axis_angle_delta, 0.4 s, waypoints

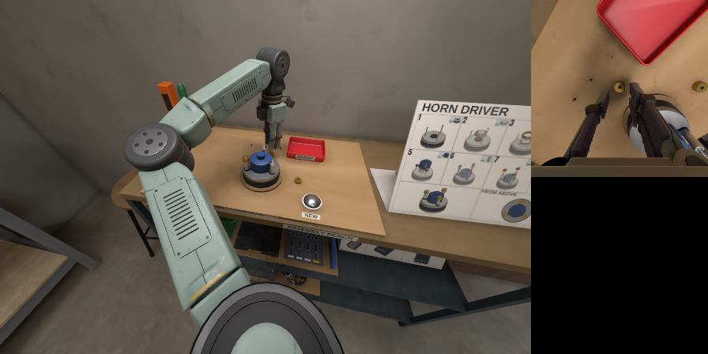R 783 -10 74, 0 0 -100, -85 -53 0, 32. Base. Camera 237 1 437, 71 1 -70, 2 -100 0

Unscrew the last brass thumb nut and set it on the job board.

position: -1.3 0.8 5.0; rotation: 0.00 0.01 -1.00 40.3
base: 0.0 0.0 0.0
